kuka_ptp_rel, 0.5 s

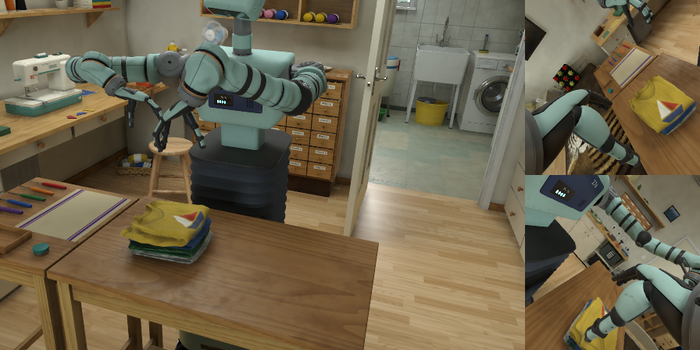R joints 44 82 -25 124 150 -73 -27, 353 -182 296, 0 26 -96, -4 96 26, 81, tips 13 -11 103, 18 88 105, 3 89 105. L joints 93 25 -41 50 127 -115 -7, 580 31 332, 0 17 -99, -2 99 17, 81, tips 13 10 103, 17 -89 104, 3 -90 105. Torso joints 274. Base. Camera 1472 443 689, -89 -22 -40, -26 96 5

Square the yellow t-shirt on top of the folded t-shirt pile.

R: PTP_REL {A1 -0.81, A2 -2.37, A3 1.00, A4 -1.04, A5 -0.80, A6 -2.32, A7 2.04}
L: PTP_REL {A1 -0.49, A2 -1.43, A3 1.62, A4 -2.27, A5 -1.21, A6 -1.06, A7 -0.84}
SET_torso({t1 7.8})
